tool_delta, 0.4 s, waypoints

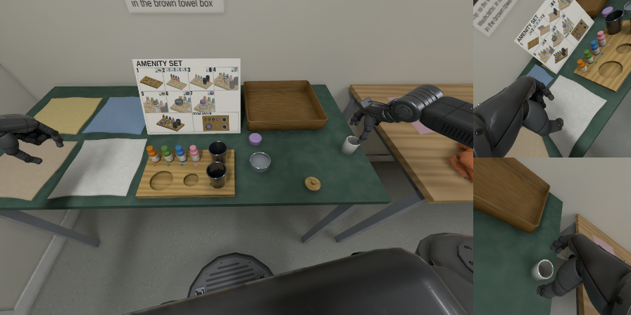R 448 469 476, 0 100 -1, 18 1 98, 81, tips 15 -1 124, 24 95 125, 6 95 126, -10 40 66, -21 39 59. L -497 369 297, 0 100 0, -38 0 -92, 27, tips 15 -18 124, 16 -76 125, 6 -43 74, -10 -40 66, -21 -39 60. Base. Head -12 52. Camera 593, 0 80 60, 100 0 0

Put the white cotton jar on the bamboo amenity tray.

R472514524500500505499t500500500i500500499m500500500r500500500l501500501 L500500500500500500499t500500500m500500500r500500500l500500500 B500500500
